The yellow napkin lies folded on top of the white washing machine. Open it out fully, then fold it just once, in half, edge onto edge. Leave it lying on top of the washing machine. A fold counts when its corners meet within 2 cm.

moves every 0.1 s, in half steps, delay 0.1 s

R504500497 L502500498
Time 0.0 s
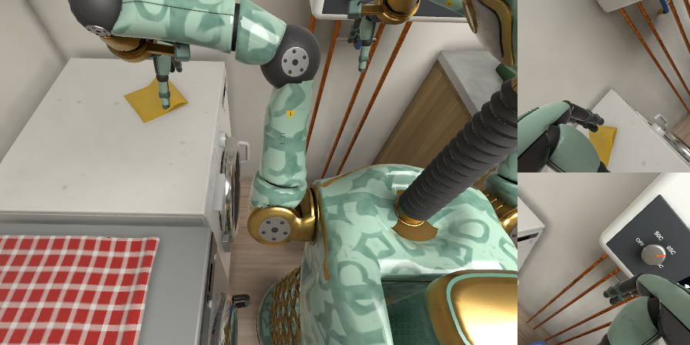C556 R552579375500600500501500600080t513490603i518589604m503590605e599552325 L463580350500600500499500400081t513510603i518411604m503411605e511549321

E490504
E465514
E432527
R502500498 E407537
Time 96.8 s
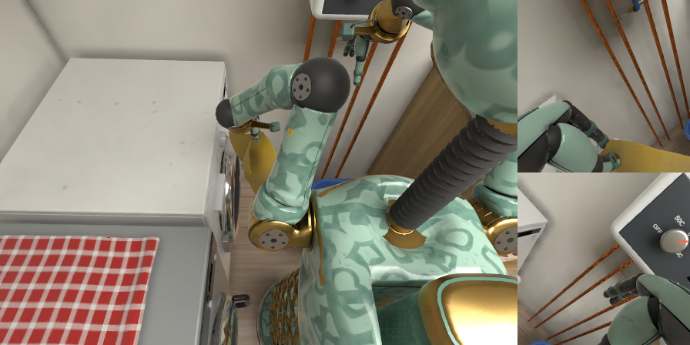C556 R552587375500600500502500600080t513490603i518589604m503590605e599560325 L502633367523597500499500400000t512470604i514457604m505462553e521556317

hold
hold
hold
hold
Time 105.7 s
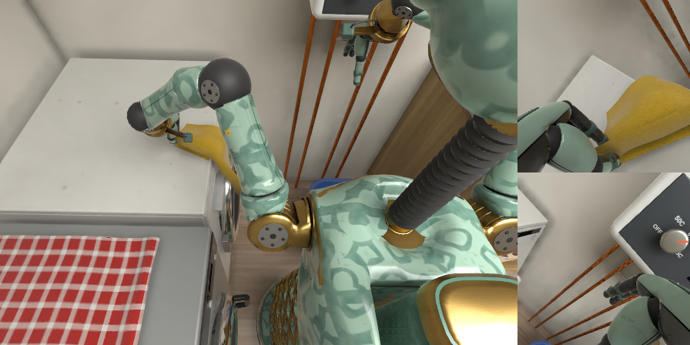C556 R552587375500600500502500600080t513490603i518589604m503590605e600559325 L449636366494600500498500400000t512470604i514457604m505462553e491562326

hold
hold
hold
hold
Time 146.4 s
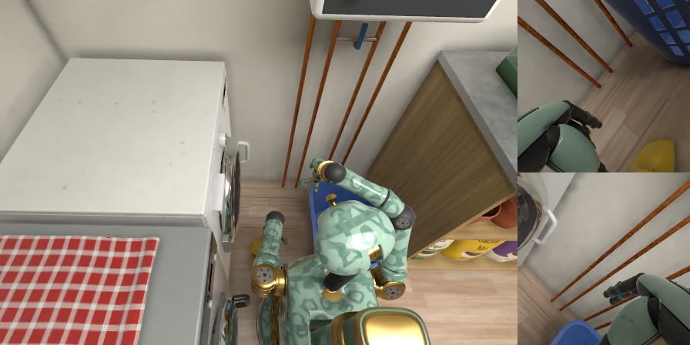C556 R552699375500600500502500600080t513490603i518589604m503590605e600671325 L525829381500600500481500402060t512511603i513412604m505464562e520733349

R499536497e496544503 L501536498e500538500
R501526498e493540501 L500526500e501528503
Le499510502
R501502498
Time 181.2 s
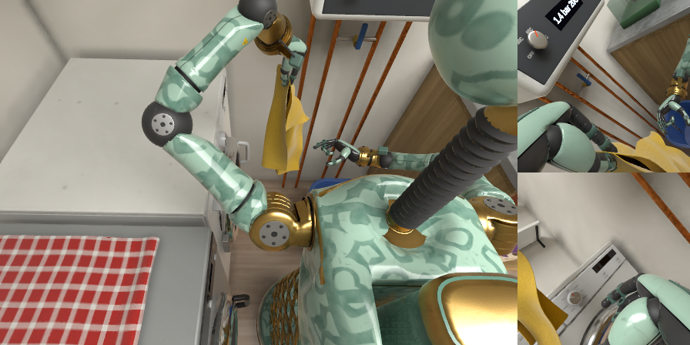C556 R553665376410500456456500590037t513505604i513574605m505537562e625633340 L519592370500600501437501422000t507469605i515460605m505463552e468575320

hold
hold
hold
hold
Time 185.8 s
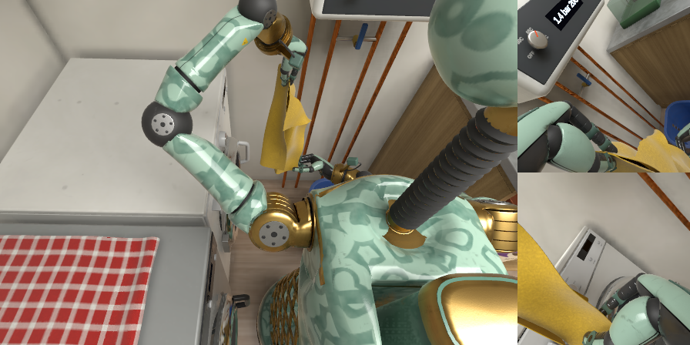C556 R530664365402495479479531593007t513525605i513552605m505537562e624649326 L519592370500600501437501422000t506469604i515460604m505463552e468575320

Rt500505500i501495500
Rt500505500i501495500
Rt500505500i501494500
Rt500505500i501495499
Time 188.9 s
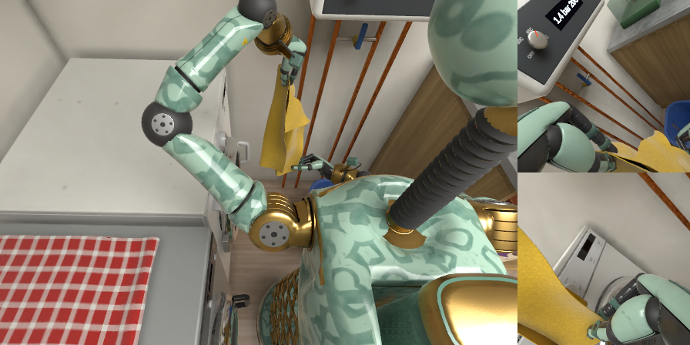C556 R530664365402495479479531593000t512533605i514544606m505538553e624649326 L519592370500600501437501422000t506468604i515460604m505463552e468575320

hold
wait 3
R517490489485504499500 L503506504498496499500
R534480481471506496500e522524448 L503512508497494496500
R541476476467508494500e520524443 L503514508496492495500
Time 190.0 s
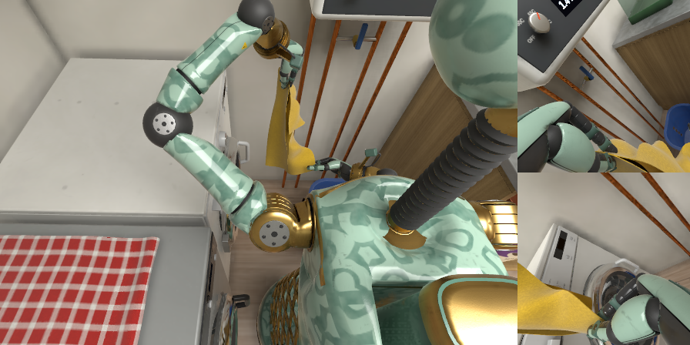C556 R543657359400497491491563577000t512533605i514544606m505538553e632653312 L519597373506600497444501417000t506468604i515460604m505463552e468577321

R537472481464508495500e540464514 L502514510498492495500
R536468482467508494500e538460517 L502514510497492496500
R533466483466508496500e535456520 L500514509497492496500
R531466484465508498500e533454519 L500514509498492495500
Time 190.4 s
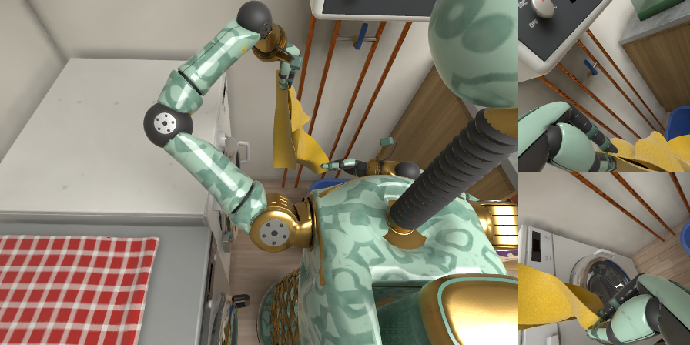C556 R551650356400499498498581558000t512533605i514544606m505538553e640644315 L519600376509599495449501414000t506469604i515460604m505463552e467578322

R528468485465506502500e529452517 L501514507496492494500
R524466488466506505500e526452515 L501516507496492494500
R522464489467506503500e524452515 L501516507497492496500
R522464489465506502500e520452513 L501516507497492496500
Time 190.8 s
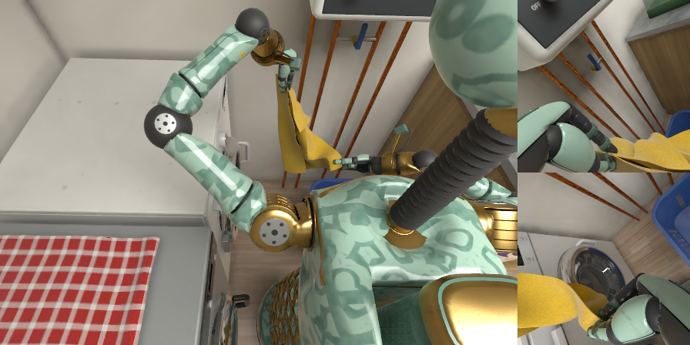C556 R556643354400498504499594535000t512533605i514544606m505538553e647634318 L519604378514599494455501411000t506469604i515460604m505463552e467580323

R522462489464506504500e518454509 L504516506498492495500
R522460489466506505500e515454505 L502518505498492495500
R521458490467506503500e513456505 L502518505496492494500
R518458491465506502500e511462505 L503516504496492494500
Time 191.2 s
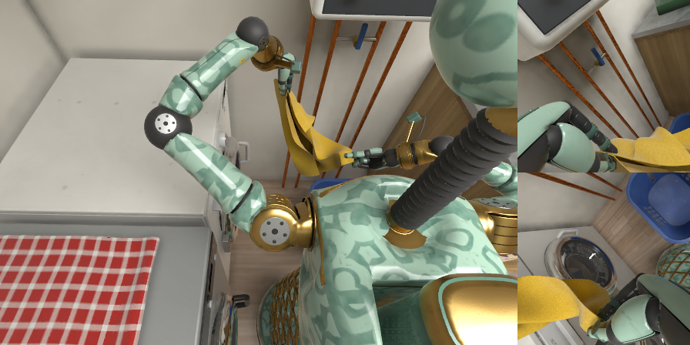C556 R561634352400498510499600509000t512533605i514544606m505538553e651623319 L520607380518598492460500408000t506469604i515461604m505463552e466581323

R518458491464506504500e510462503 L501516503499492493500
R518458491464506504500e505470503 L501516503500492491500
R514458494466506505500e502472505 L502516501498492490500
R512458495466508505500e502474505 L502514501497490492500
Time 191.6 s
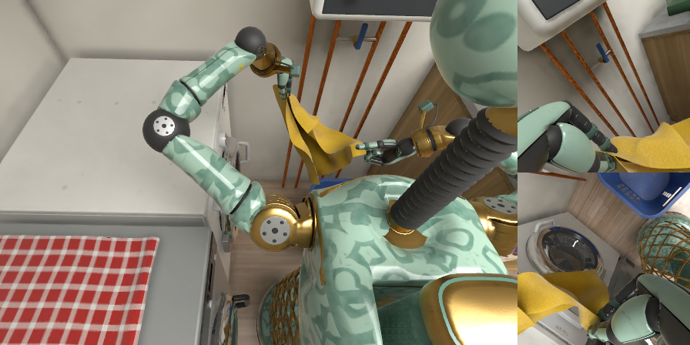C556 R565625351401498515496598483000t512533605i514544606m505538553e653616319 L520611381525596492466501406000t506469604i515461604m505463552e465583323

R511456497464506504500e496478512 L502516501497490492500
R509454500464504504500e494484517 L502516501498492490500
R506452501465502507500e488494523 L500518500498492490500
R503450504467502508500e484494528 L501518498499492493500
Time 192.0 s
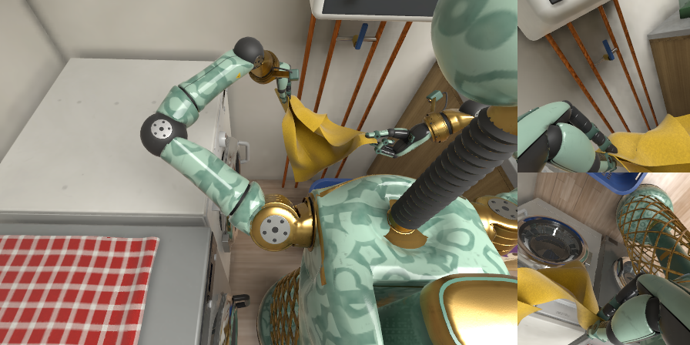C556 R567615352402500519492590457000t512533605i514544606m505538553e652612322 L521615382532594492472502404000t506469604i515461604m505463552e463586322

R500448504467502508500 L503516499499492493500
R499446506466500510500 L503516499498492490500
R496446507464500509500 L503518499498492490500
R495448509465502507500 L504518497497492492500
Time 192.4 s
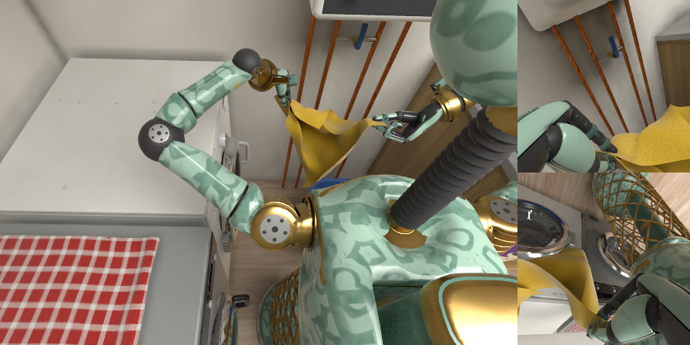C556 R567603353402500520487575435000t512533605i514544606m505538553e648609328 L522618382539592493478502402000t506469604i515461604m505463552e462588321

R495448509467502508500 L503518499497490492500
R495448509466502510500 L503520499500490491500
R495448509464502509500 L504518497500492491500
R495452509466502510500 L504518497497492492500
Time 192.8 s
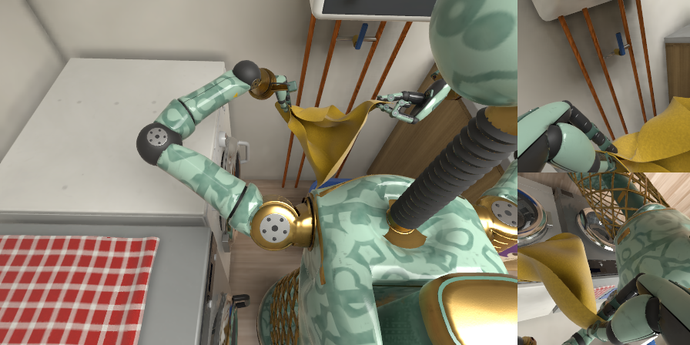C556 R566592356402500521482554418000t512533605i514544606m505538553e644606333 L522622382545589495485502401000t506469604i515461604m505463552e461590321

R495454509466502510500 L504520497497492492500
R495450511464502509500e470496527 L504518497498492490500
R493444510464500509500e468490527 L504518497498492490500
R492442512466500510500 L504520497497492492500
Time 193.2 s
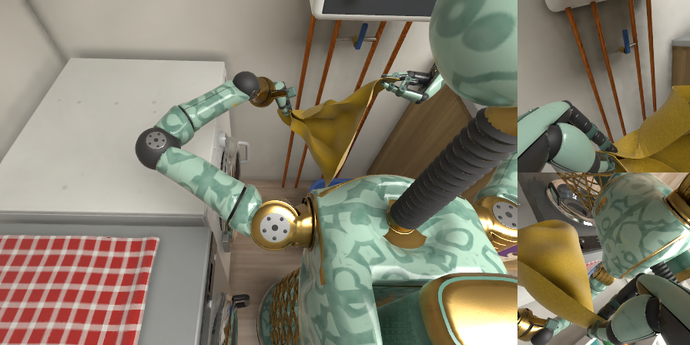C556 R564581359402500522479529407000t512533605i514544606m505538553e638603338 L523626382551586497491501400000t506469604i515461604m505463552e460592320

R492440512466502510500 L504518497499490493500
R493444510466502510500 L504516497500490491500
R494450508469500509500 L504516497497492492500
R497470505481500506500 L504512497498496495500
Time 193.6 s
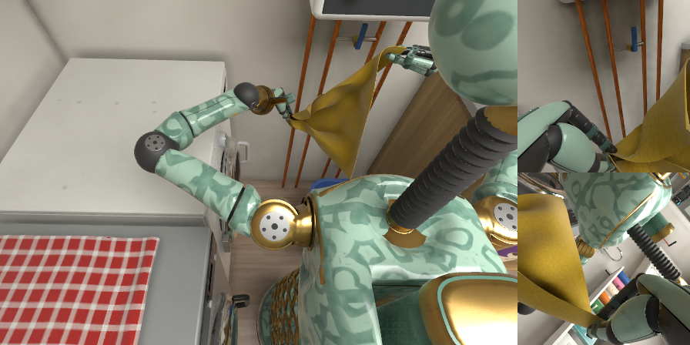C556 R562568362402500522478503402000t513533606i514544606m505538553e633598341 L524630383557582499498500400000t506469604i515461604m505463552e459593320

R500490500494500504500 L501504498
hold
hold
hold
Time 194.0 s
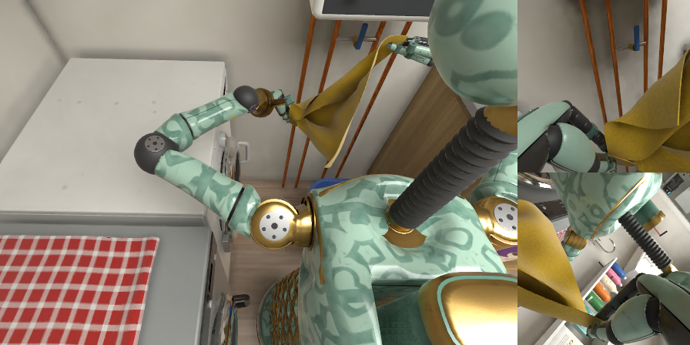C556 R562567362402500522478500402000t513533606i514544606m505538553e632598341 L524631383557582499499500400000t506469605i515461604m505463552e459594320

hold
hold
hold
Lt508486495i502508496m500500502
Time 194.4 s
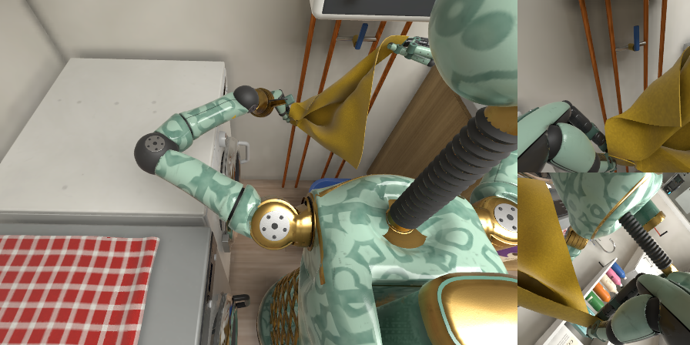C556 R562567362402500522478500402000t513533606i514544606m505538553e633598341 L524631383557582499499500400000t506469605i515461604m505463552e459594320

Lt507505500i499488502m500501506
Lt506520500i497473502m500500507
Lt505525501i494470501m500499506
Lt501518500i496479499m500500505
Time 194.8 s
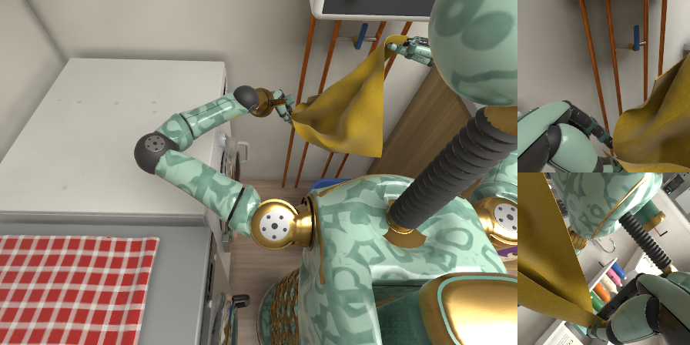C556 R562567362402499522478500402000t513533606i514544606m505538553e633598341 L524631383557582499499500400020t512483605i514439606m505463559e459594320

R502500496 Li498491499
Lt500502500
hold
hold
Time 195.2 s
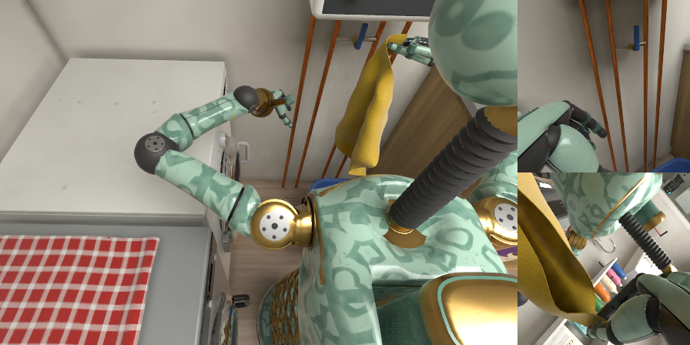C556 R562567362402500522478500402000t513533606i514544606m505538553e633598341 L524631383557582499499500400032t512491605i512430605m505463562e459594320

hold
hold
hold
hold
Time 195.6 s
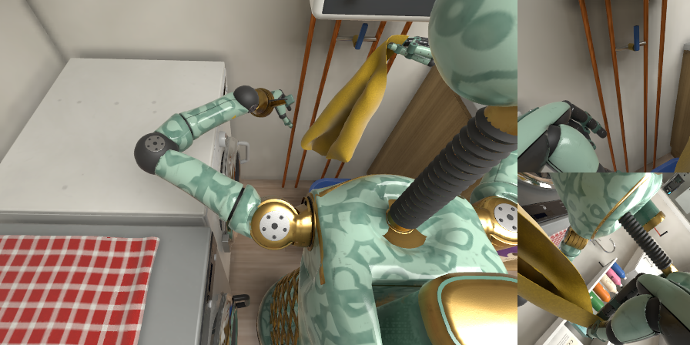C556 R562567362402500522478500402000t513533606i514544606m505538553e633598341 L524631383557582499499500400032t512491605i512430605m505463562e459594320

hold
hold
L500500496
L488494489501500498500
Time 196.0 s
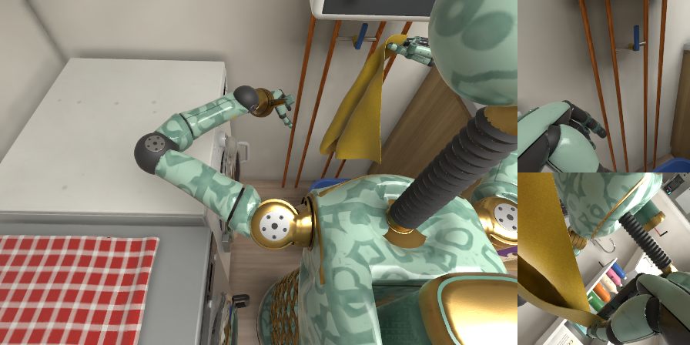C556 R562567362402500522478500402000t513533606i514544606m505538553e633598341 L524631383557582499499500400032t512491605i512430605m505463562e459594320

L472486479501500494500
L464484475500500491500
L462484474499500493500
L464484475499500493500
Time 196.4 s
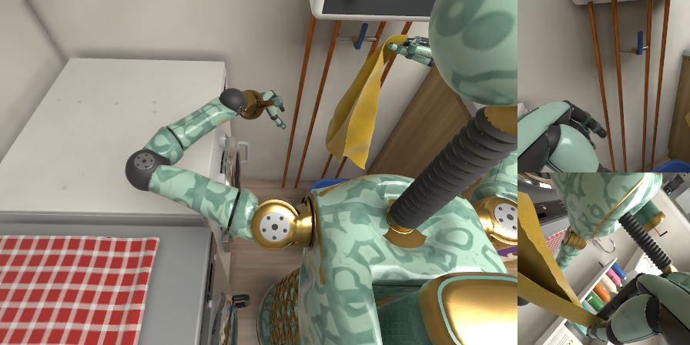C556 R562567362402500522478500402000t513533606i514544606m505538553e633598341 L516627378562579500499501400032t512491605i512430605m505463562e454599311

L465484476499500493500
L465484476499500493500
L467484476499502493500
L479490485500502496500
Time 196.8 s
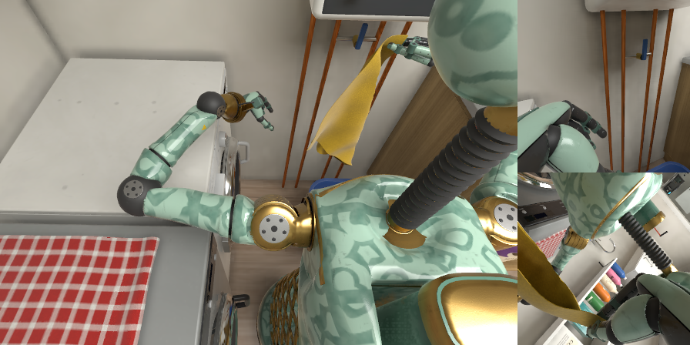C556 R562567362402500522478500402000t513533606i514544606m505538553e633598341 L509624373566575499499500400032t512491605i512430605m505463562e452604303

hold
hold
hold
hold
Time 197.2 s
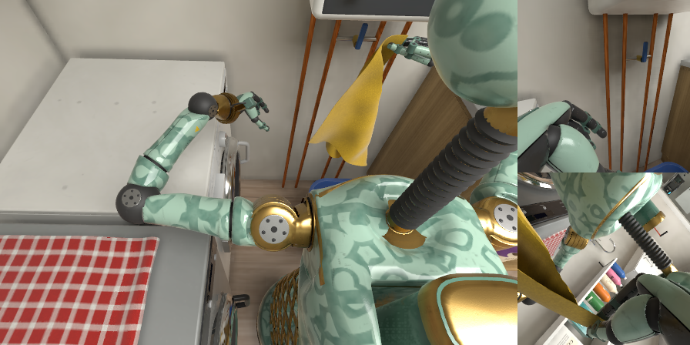C556 R562567362402500522478500402000t513533606i514544606m505538553e633598341 L508623373567574499498500400032t512491605i512430605m505463562e452605302

L502498496
hold
hold
hold
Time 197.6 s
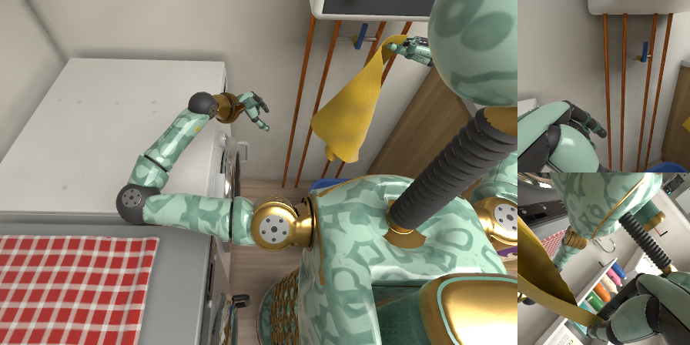C556 R562567362402500522478500402000t513533606i514544606m505538553e633598341 L507623373567574499498500400032t512491605i512430605m505463562e452605302

hold
hold
hold
hold
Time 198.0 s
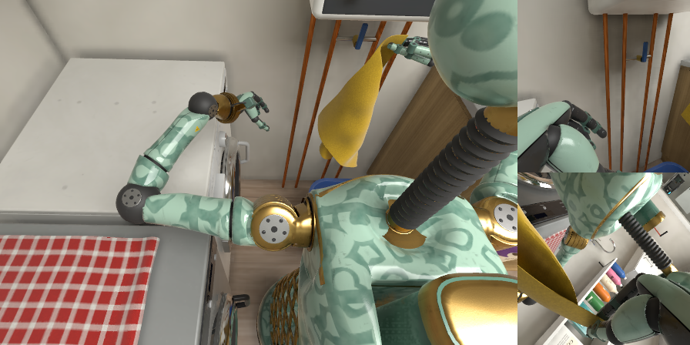C556 R562567362402500522478500402000t513533606i514544606m505538553e633598341 L508623373567574499498500400032t512491605i512430605m505463562e452605302

hold
hold
hold
hold
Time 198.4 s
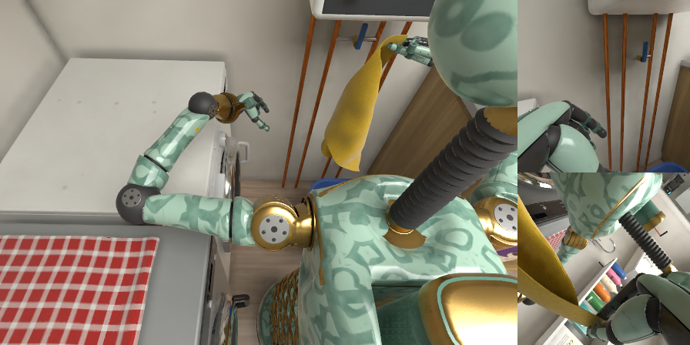C556 R562567362402500522478500402000t513533606i514544606m505538553e633598341 L508623373567574499498500400032t512491605i512430605m505463562e452605302

hold
hold
hold
hold
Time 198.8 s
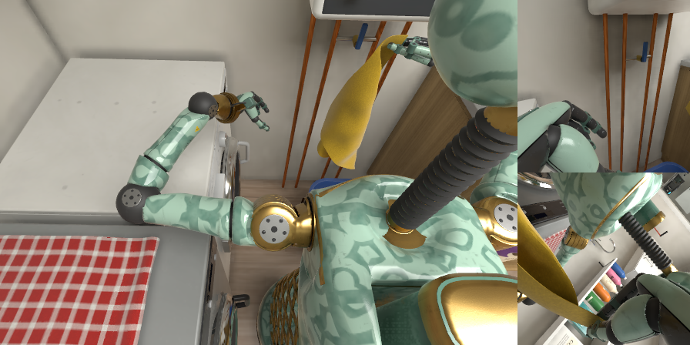C556 R562567362402500522478500402000t513533606i514544606m505538553e633598341 L508623373567574499498500400032t512491605i512430605m505463562e452605302

hold
hold
hold
hold
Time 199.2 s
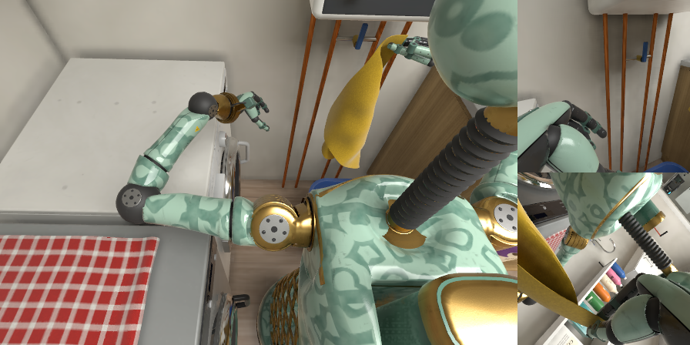C556 R562567362402500522478500402000t513533606i514544606m505538553e633598341 L508623373567574499498500400032t512491605i512430605m505463562e452605302

hold
hold
hold
hold
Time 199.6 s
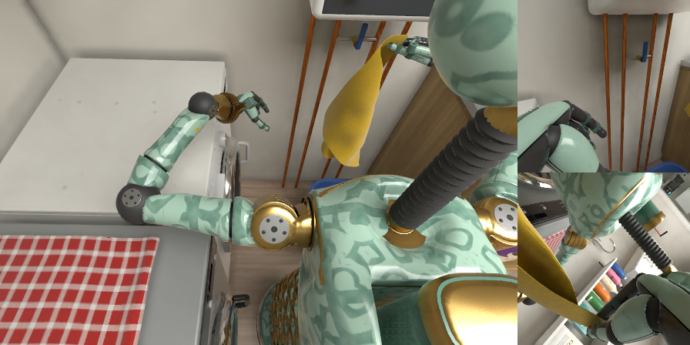C556 R562567362402500522478500402000t513533606i514544606m505538553e633598341 L508623373567574499498500400032t512491605i512430605m505463562e452605302

hold
hold
hold
hold
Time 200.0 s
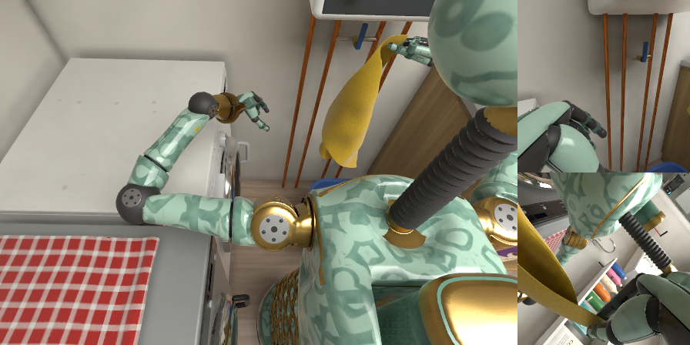C556 R562567362402500522478500402000t513533606i514544606m505538553e633598341 L508623373567574499498500400032t512491605i512430605m505463562e452605302

hold
hold
hold
hold
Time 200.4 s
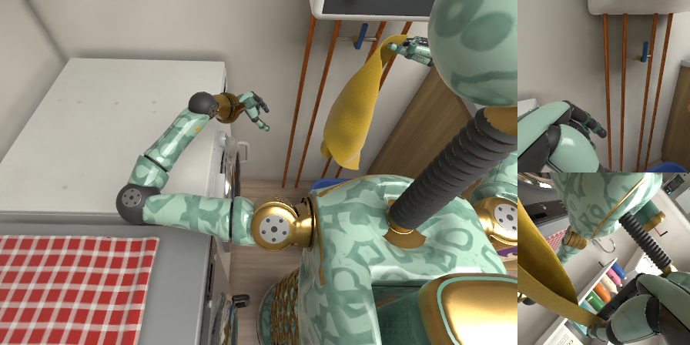C556 R562567362402500522478500402000t513533606i514544606m505538553e633598341 L508623373567574499498500400032t512491605i512430605m505463562e452605302

hold
hold
hold
hold
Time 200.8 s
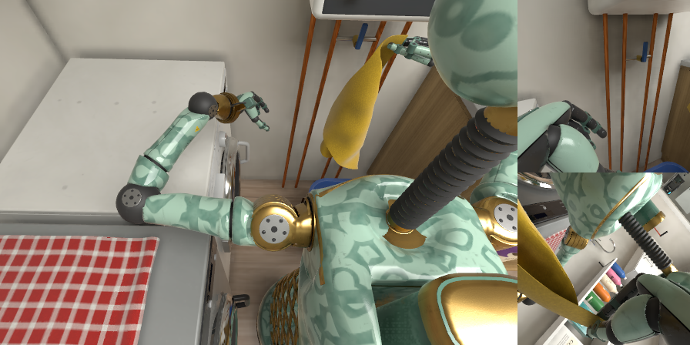C556 R562567362402500522478500402000t513533606i514544606m505538553e633598341 L508623373567574499498500400032t512491605i512430605m505463562e452605302

hold
hold
hold
hold
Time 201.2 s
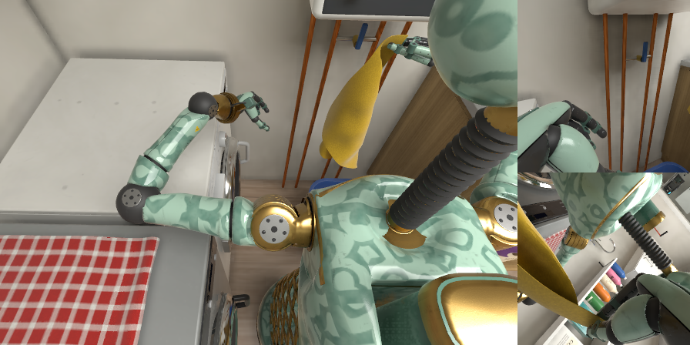C556 R562567362402500522478500402000t513533606i514544606m505538553e633598341 L508623373567574499498500400032t512491605i512430605m505463562e452605302

hold
R497500505496514495500
R491502513493528492500
R490502515491534491500
R490502515490534493500
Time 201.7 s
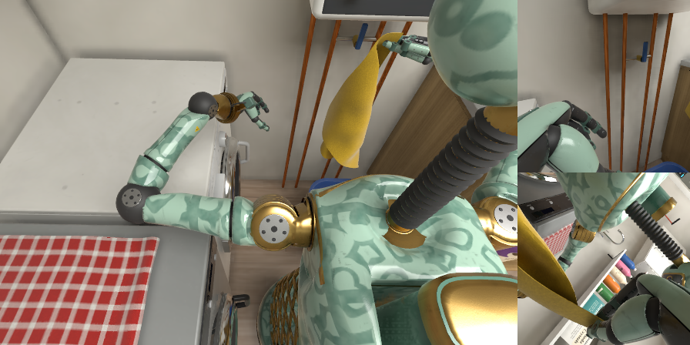C556 R560567365408506538462497407000t513533605i514544606m505538553e635596339 L508623373567574499498500400032t512491605i512430605m505463562e452605302

R490502515489534490500
R489502517489534490500
R489502517491534491500t502521492
R489502517491534491500
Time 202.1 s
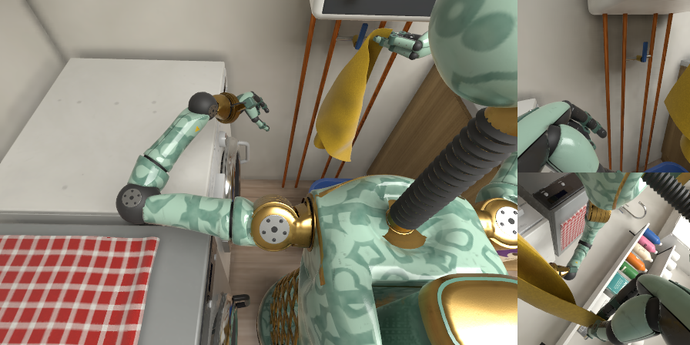C556 R558568370421516559440494420000t513533605i514544606m505538553e638592335 L508623373567574499498500400032t512491605i512430605m505463562e452605302

R489502517491534491500
R489502517491532491500
R489502517490532493500
R487502516490534493500e488464489
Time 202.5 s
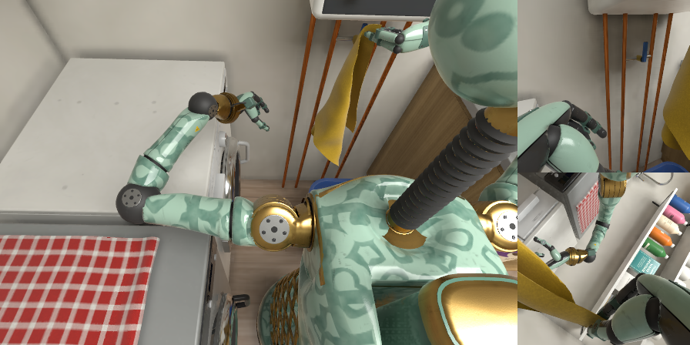C556 R555569375439526575422494438000t512534605i514545606m505538553e638584332 L508623373567574499498500400032t512491605i512430605m505463562e452605302

R487500516491534491500
R486500518491532491500
R488502519491534491500
R488502519491534491500
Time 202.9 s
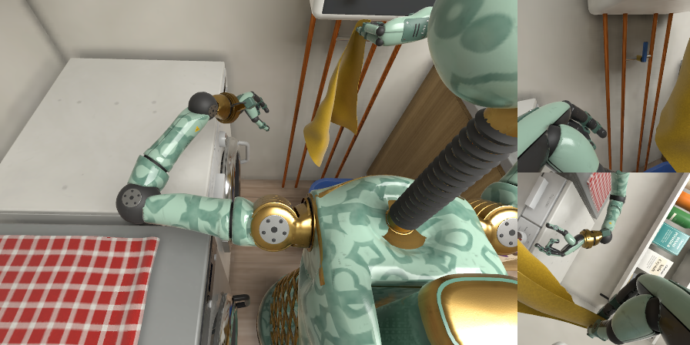C556 R552570380462535585408496460000t512534605i514545606m505538553e633574328 L507623373567574499498500400032t512491605i512430605m505463562e452605302

R488502519490534493500
R489502517490532493500
R494500508494520495500
hold
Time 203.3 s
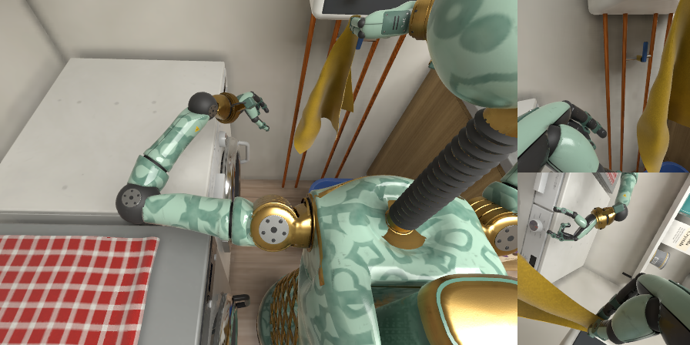C556 R550570384482542589402500480000t512534605i514545606m505538553e626566325 L507623373567574499498500400032t512491605i512430605m505463562e452605302

hold
hold
hold
hold
